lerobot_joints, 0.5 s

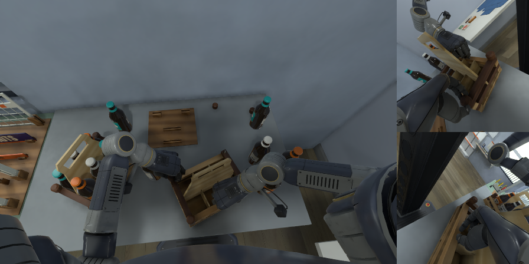R joints 76 58 -141 111 74 -40 -74, 210 -104 87, 9 5 -99, -36 93 1, 0, tips 15 36 124, 16 57 126, 6 44 74, -9 40 67, -21 39 59. L joints -51 -3 42 101 40 -96 -84, 307 66 110, 0 0 -100, 15 99 0, 18, tips 15 -29 124, 24 -62 126, 6 -61 125, -10 -43 56, -22 -41 51. Torso joints 749. Base. Head -6 60. Camera 97 -7 774, 49 -5 -87, -10 -99 0
{"right_j1.pos": 76.0, "right_j2.pos": 58.3, "right_j3.pos": -140.8, "right_j4.pos": 111.3, "right_j5.pos": 74.1, "right_j6.pos": -40.4, "right_j7.pos": -73.7, "right_grip.pos": 0, "right_thumb_x.pos": 15.0, "right_thumb_y.pos": 36.0, "right_thumb_z.pos": 124.2, "right_index_x.pos": 15.9, "right_index_y.pos": 57.1, "right_index_z.pos": 125.5, "right_middle_x.pos": 6.4, "right_middle_y.pos": 43.7, "right_middle_z.pos": 74.4, "right_ring_x.pos": -9.5, "right_ring_y.pos": 40.2, "right_ring_z.pos": 66.5, "right_little_x.pos": -21.1, "right_little_y.pos": 39.0, "right_little_z.pos": 59.4, "left_j1.pos": -51.0, "left_j2.pos": -3.4, "left_j3.pos": 41.7, "left_j4.pos": 101.4, "left_j5.pos": 39.8, "left_j6.pos": -96.3, "left_j7.pos": -83.9, "left_grip.pos": 19, "left_thumb_x.pos": 15.0, "left_thumb_y.pos": -28.5, "left_thumb_z.pos": 124.0, "left_index_x.pos": 23.7, "left_index_y.pos": -62.3, "left_index_z.pos": 125.7, "left_middle_x.pos": 5.7, "left_middle_y.pos": -60.6, "left_middle_z.pos": 125.4, "left_ring_x.pos": -9.8, "left_ring_y.pos": -42.6, "left_ring_z.pos": 56.1, "left_little_x.pos": -21.8, "left_little_y.pos": -41.5, "left_little_z.pos": 51.2, "t1.pos": 749.5, "forward.pos": 0.0, "left.pos": 0.0, "turn_left.pos": 0.0, "pan.pos": -5.7, "tilt.pos": 60.1}

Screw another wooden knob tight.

{"right_j1.pos": 75.9, "right_j2.pos": 57.9, "right_j3.pos": -141.3, "right_j4.pos": 109.9, "right_j5.pos": 73.8, "right_j6.pos": -40.1, "right_j7.pos": -74.3, "right_grip.pos": 4, "right_thumb_x.pos": 16.1, "right_thumb_y.pos": 32.1, "right_thumb_z.pos": 125.2, "right_index_x.pos": 15.7, "right_index_y.pos": 60.6, "right_index_z.pos": 126.2, "right_middle_x.pos": 6.4, "right_middle_y.pos": 43.6, "right_middle_z.pos": 74.5, "right_ring_x.pos": -9.5, "right_ring_y.pos": 40.2, "right_ring_z.pos": 66.6, "right_little_x.pos": -21.0, "right_little_y.pos": 39.1, "right_little_z.pos": 59.2, "left_j1.pos": -48.8, "left_j2.pos": 5.4, "left_j3.pos": 42.4, "left_j4.pos": 95.3, "left_j5.pos": 33.3, "left_j6.pos": -109.5, "left_j7.pos": -100.6, "left_grip.pos": 3, "left_thumb_x.pos": 17.2, "left_thumb_y.pos": -52.7, "left_thumb_z.pos": 115.5, "left_index_x.pos": 21.5, "left_index_y.pos": -47.2, "left_index_z.pos": 120.6, "left_middle_x.pos": 5.9, "left_middle_y.pos": -50.4, "left_middle_z.pos": 120.4, "left_ring_x.pos": -10.0, "left_ring_y.pos": -42.1, "left_ring_z.pos": 56.5, "left_little_x.pos": -21.1, "left_little_y.pos": -40.7, "left_little_z.pos": 51.4, "t1.pos": 748.8, "forward.pos": 0.1, "left.pos": 0.0, "turn_left.pos": 0.0, "pan.pos": -5.8, "tilt.pos": 60.1}
